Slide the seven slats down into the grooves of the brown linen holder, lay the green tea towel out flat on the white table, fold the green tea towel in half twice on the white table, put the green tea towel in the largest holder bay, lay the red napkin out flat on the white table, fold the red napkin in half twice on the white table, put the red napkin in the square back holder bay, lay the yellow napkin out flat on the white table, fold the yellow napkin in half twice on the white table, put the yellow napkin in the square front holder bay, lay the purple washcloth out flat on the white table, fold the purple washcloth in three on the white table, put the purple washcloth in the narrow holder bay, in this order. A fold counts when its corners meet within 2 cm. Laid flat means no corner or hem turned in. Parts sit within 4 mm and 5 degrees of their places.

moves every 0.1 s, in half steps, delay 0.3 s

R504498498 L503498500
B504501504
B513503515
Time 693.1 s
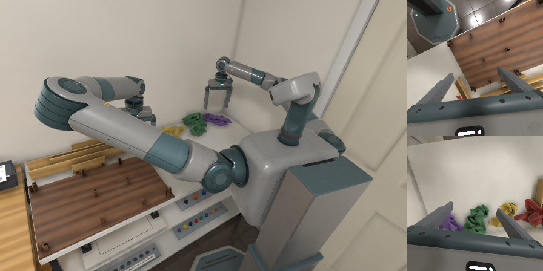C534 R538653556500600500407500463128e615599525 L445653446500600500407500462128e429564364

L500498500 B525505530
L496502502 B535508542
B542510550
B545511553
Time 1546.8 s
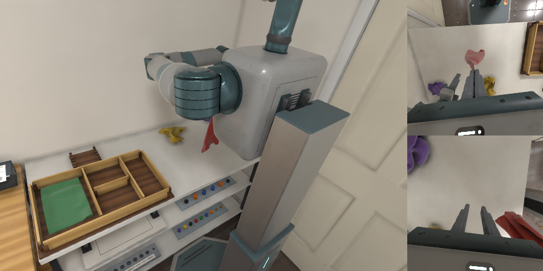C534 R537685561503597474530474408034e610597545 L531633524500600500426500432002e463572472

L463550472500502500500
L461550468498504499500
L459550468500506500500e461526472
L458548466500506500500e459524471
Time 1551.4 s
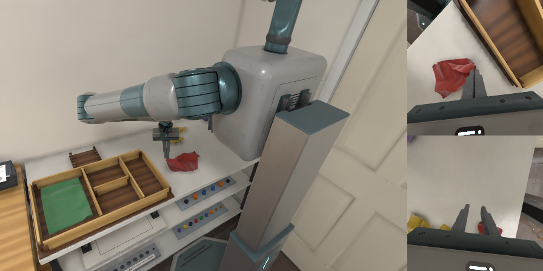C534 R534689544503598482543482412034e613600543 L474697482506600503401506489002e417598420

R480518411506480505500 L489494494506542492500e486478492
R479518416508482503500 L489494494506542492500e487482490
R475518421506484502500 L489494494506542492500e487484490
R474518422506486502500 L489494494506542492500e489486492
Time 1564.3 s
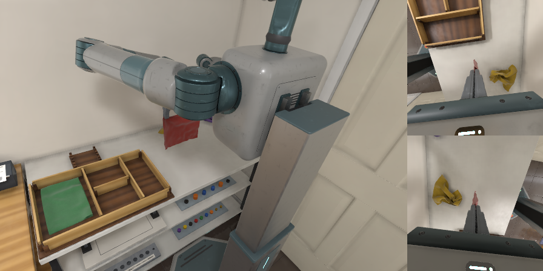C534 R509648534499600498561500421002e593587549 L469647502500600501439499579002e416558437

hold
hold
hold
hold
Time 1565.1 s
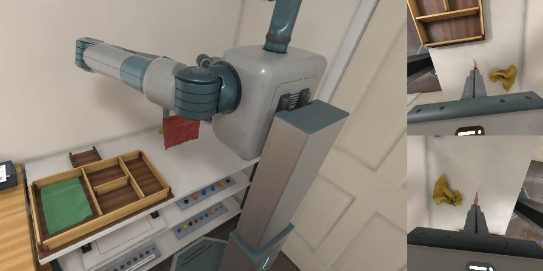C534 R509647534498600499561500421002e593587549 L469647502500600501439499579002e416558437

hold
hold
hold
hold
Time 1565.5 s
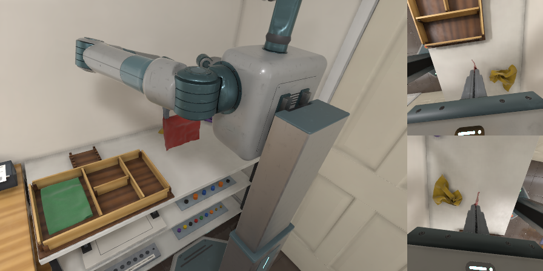C534 R509647534498600499561500421002e593587549 L469647502500600501439499579002e416558437

hold
hold
R501502506 L491504498
R497506513 L486506505
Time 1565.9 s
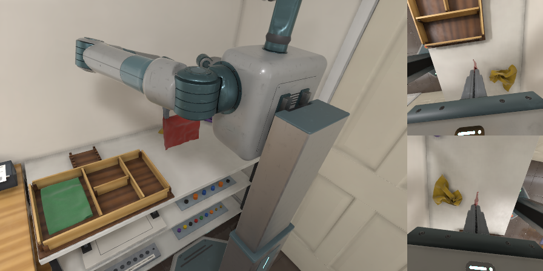C534 R509647534498600499561500421002e593587549 L469647502500600501439499579002e416558437

R490512523504502498500 L479512517
R483518532 L474516528e510508513
R475522539505502496500 L468522536e515510519
R473524542 L465524539
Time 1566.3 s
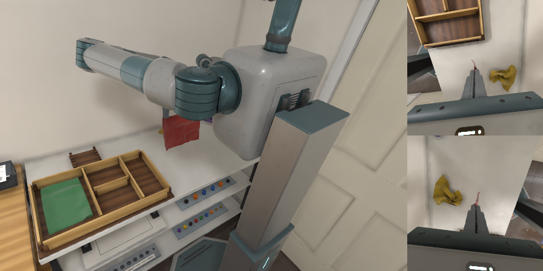C534 R508648535499600498561500421002e593587549 L468648503500600501439499579002e417558437

R475524536 L469524534500500503500
R484526528 L473526525502500504500
R494528511506502499500 L487528507504500505500
R506530495509500502500 L499532492504500505500
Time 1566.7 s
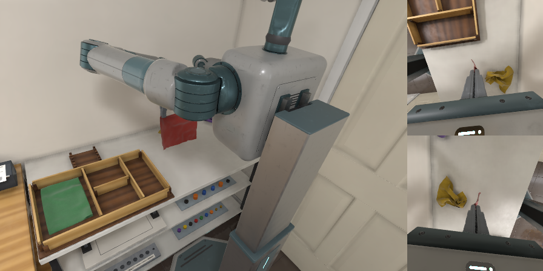C534 R504651540499600499561500421002e589588549 L464651509500600501439500579002e418559440

R517532481510500503500 L511534476505500506500
R526534469510500503500 L518536466507500508500
R530534465511500506500 L523534460508500509500
R532536461511500506500 L524534458510500510500
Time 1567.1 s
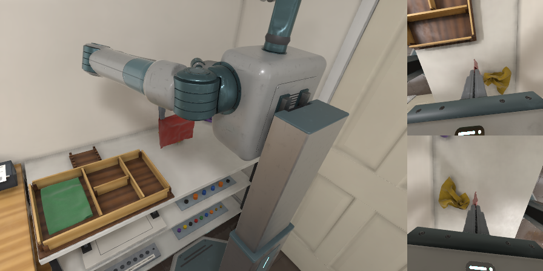C534 R502655543499600501560502420002e588589548 L462655512499600502439498579002e419562441

R535536461512500507500 L526534457510500510500
R535536461512500507500 L525536454510500510500e499520494
R535536461512500507500 L526538452510498510500e501522496
R533536460512502507500 L525538454510498510500e502526497
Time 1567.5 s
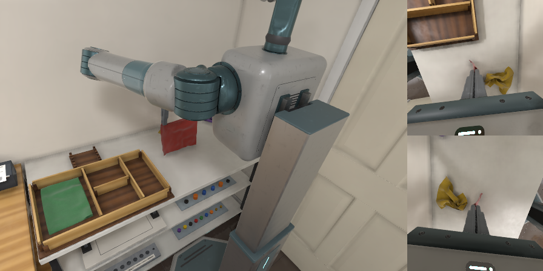C534 R506662537494600507560509421002e593593547 L466662506494599508440490579002e418565439

R533540460512502507500 L527542455510498510500e504534498
R534542458514500505500 L527544455510500510500e506538499
R533542460514500505500 L528544453510500510500
R534542458514500508500e525530484 L528542453510500510500
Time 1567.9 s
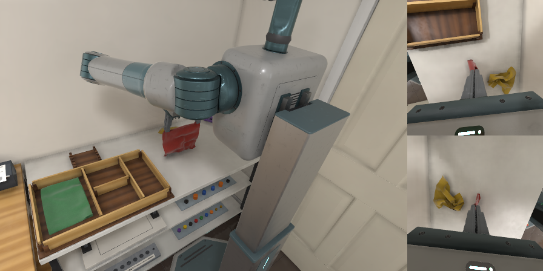C534 R511668531489598514560517422002e599598545 L471668500489598515440482578002e418569438

R534542458514500508500 L528542453510498510500
R534540458514500508500 L527542455512498511500
R533540460512500507500 L526542457512498511500
R533542460512502507500 L526542457512500511500
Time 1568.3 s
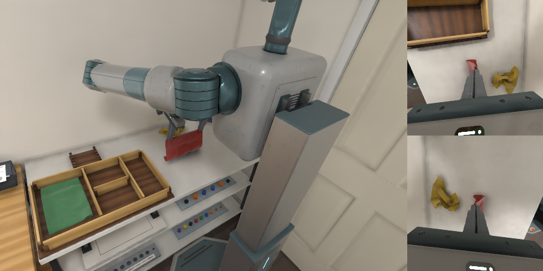C534 R516675525485597521559526423002e604603543 L476675493485597521442474577002e419576438

R532542461512502507500 L526542457511500508500
R531540463512502507500 L524542455511500508500
R531540463512500507500 L523542457510498510500
R531540463514500508500 L523542457510498510500
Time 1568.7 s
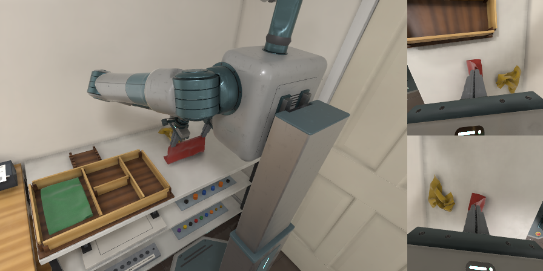C534 R521682518480594527557534425002e609609539 L481682487479594528443466575002e422584438

R531540463514500508500 L524540458510498510500e530554500
R532540464514500508500 L524540458510500510500e531554499
R531540466512500507500 L524538458512500511500e532554497
R530538465512502507500 L523540460510498510500e532556494
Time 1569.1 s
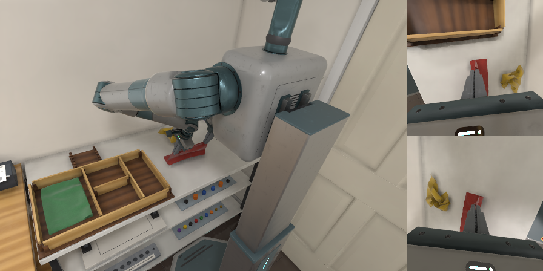C534 R526688512475591533555541428002e613615534 L485689481475591534445458572002e426594437

R527536468512502504500 L522538461510498510500e532554494
R526534469511502506500 L518536463508498509500
R525534471509500504500 L517532465507498508500
R525532471509500504500 L515530467505498506500
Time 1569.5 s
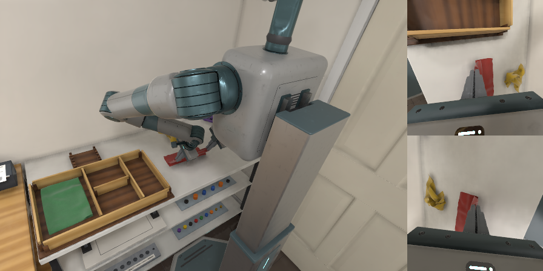C534 R530695507471587539553549431002e618621529 L490695475471587539447451569002e431603436

R523530473509500504500 L515530467505498506500e522552474
R522530471508502503500 L514530468505498506500e519560462
R521530473508502503500 L515532467505500506500
R521530473508502503500 L515532467508500506500
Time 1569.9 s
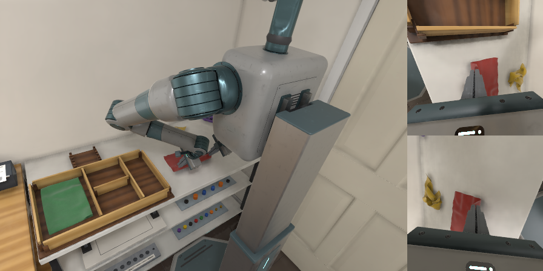C534 R534700502468584543552554433002e621626524 L493700471468584543449446567002e436611435

R522528474508500503500 L514530468e522550464
R523528477508500503500 L515528471506498505500e520554455
R521524479506500502500 L512524474504498505500e518550451
R520522477506502502500 L512522474504498505500e517544455
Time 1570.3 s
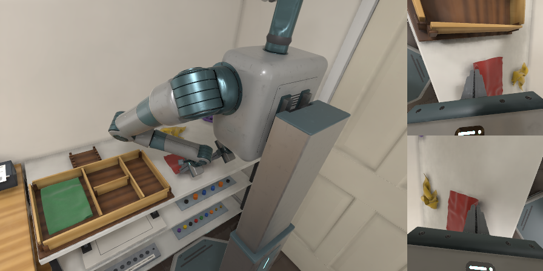C534 R537706498466582546550557435002e623630519 L496706466466582547451442565002e440620430

R519520479 L509520474504498505500e516538459
R517518481504502501500 L509518474e515534464
R514514485 L506514479
R511510488 L504512485500498503500
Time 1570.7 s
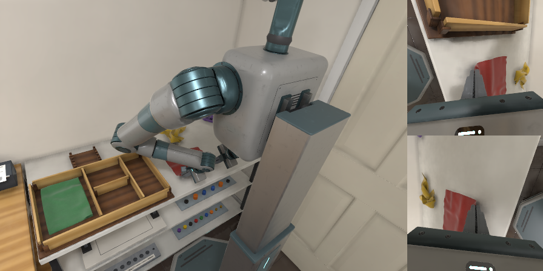C534 R540710494464580548549560437002e625632516 L499710463464580548452440563002e443628423

R508506493503500500500
L499504492
hold
hold
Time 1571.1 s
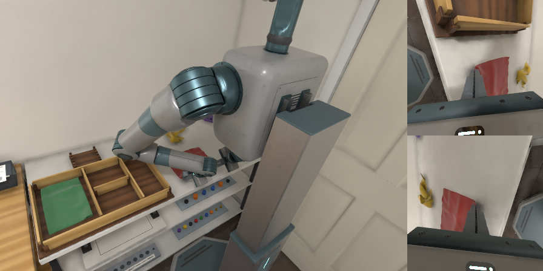C534 R541712492463579549548561438002e626634513 L501712461463579549452438562002e445633419

R505500496501502498500
R504500495 L498500493
L499502492
R502498494
R502498494 L499502492
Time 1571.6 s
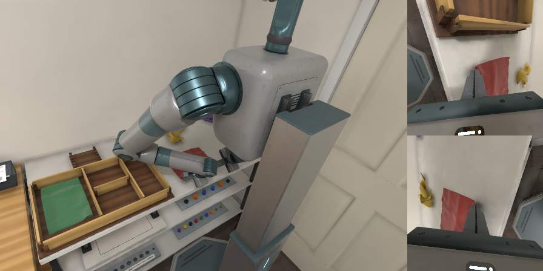C534 R541712492463579549548562438002e626634513 L501712461463578549452438562002e446633418

R500498493 L500500493
L500500493
hold
hold
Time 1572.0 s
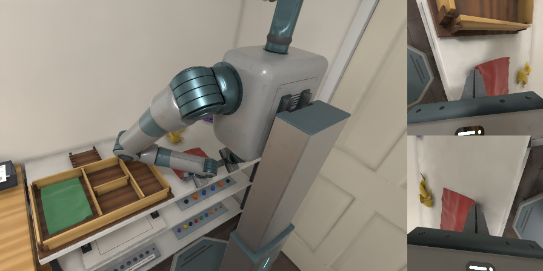C534 R541712491463579550548562438002e625635512 L501712460463578549452438562002e446633418

R501498498500500500514 L498498496502498501514
R500498500500500500510 L497498498502498501510
R498498499 L497496500
R497496500500500500503 L498494503500500500503
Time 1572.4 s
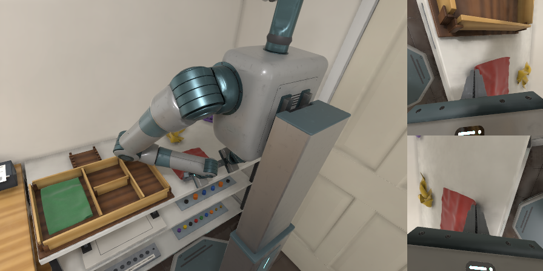C534 R541712491463579550548562438007e625635512 L501712460462578549452438562002e446634418

R495492504 L496492505
R496492502500500500505 L496492505500500500506
R498490499 L498490499
R503488492 L503488492
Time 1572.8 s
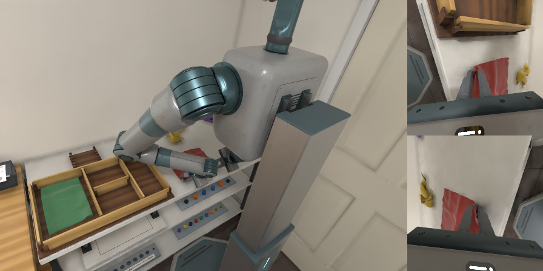C534 R541712492463579550548562438018e625635512 L501712460462578549452437562016e446634418

R509484484e499500502 L509484484
R514482478 L516482479
R517482475 L519482475
R518480473 L519480475e507516480
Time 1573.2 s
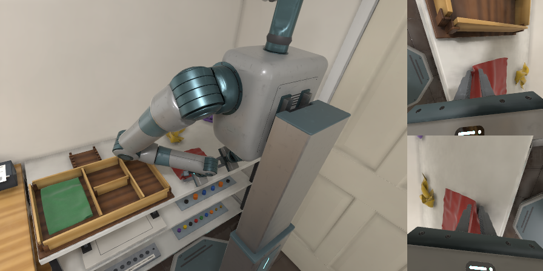C534 R541710492463579550548562438022e625635513 L500710460462578549452438562022e446633418

R517474475 L517476475e506520469
R513468477 L514468478e505516474
R509466482 L511466483
R508468486 L510468487
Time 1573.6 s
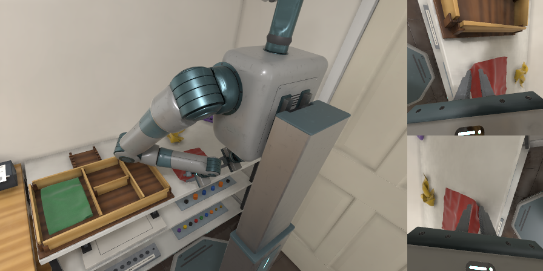C534 R543708489463579550548562438022e626635512 L503708457462578549452438562022e447635417

R506478492
R504488495 L504488495
hold
hold
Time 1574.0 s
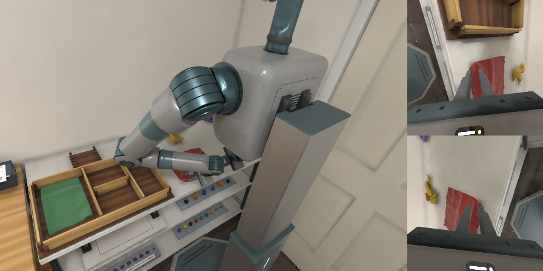C534 R545702486463579550548562438022e627635512 L505703454462578549452438562022e448637414

hold
hold
hold
R500500497
R498500496
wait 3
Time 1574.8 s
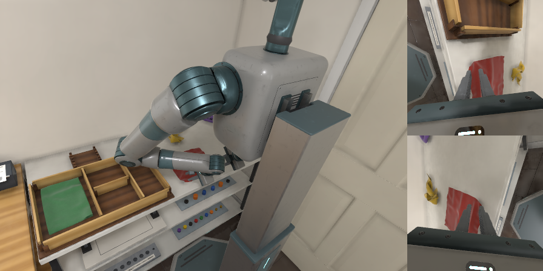C534 R546701485463579550548562438022e628635511 L506701454462578549452438562022e448637414

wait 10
R498498499497498498503 L500500500495502496500
R497500500491496496495 L499500502493504492496
R495502504483494489500 L497502508485506486500
R491502506475492486496 L496504509480508480497
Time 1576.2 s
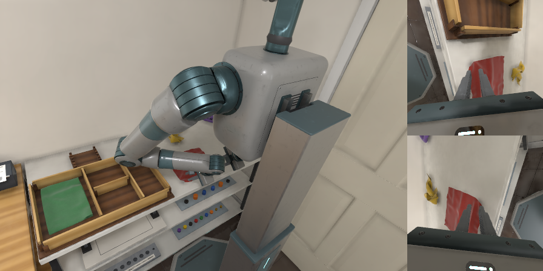C534 R545701485463579550548562438022e627635511 L506701454462578549452437562022e448637414

R488502509471490483500 L494506511474512475500
R488504509466488482497e484448561 L495504514472514474497e436442509
R487502507465486480500 L495504514472514471500e436438511
R490502507463486479500 L497502513470514470497
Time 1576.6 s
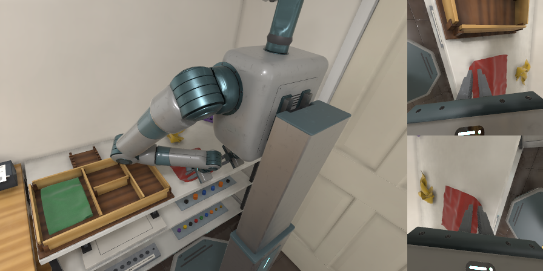C534 R545702486466584542553554435015e627632515 L505702455468584545450445567015e443634414

R491500506463486479500 L496502512470512470500
R491498506462486481496 L497500513470512470500
R491498506463488482500 L496500512471512473500
R490498507468488483500 L496498512474512475500
